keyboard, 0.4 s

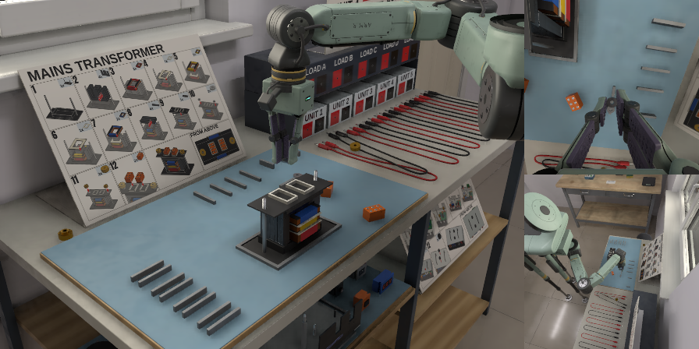R 47 425 959, -1 100 0, -83 -1 56, 15. Base. Camera 512, 0 44 90, 100 0 0

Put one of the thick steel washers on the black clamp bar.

> d18 r40 s47 q28 x15
